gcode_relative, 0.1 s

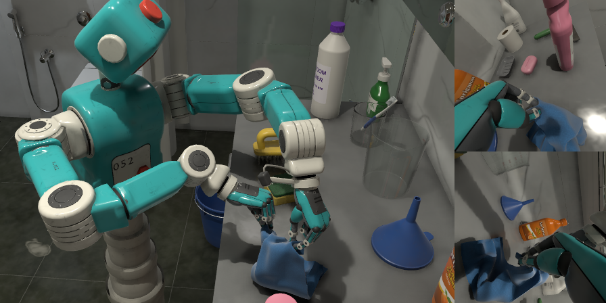R 409 80 102, 45 6 -89, 60 72 35, 0, tips 10 27 83, 11 36 83, 4 29 42, -7 28 37, -14 27 34. L 486 64 132, -17 -30 -94, -98 1 18, 0, tips 8 -26 81, 11 -36 82, 4 -30 42, -6 -28 37, -14 -28 34. Camera 789 -336 654, -62 53 -58, 65 76 1

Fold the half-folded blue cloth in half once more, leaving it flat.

T1 G91 G1 X-0.9 Y-0.8 Z1.8 A3.2 B1.7 C0.3 S0.0
T2 G91 G1 X0.1 Y0.2 Z0.6
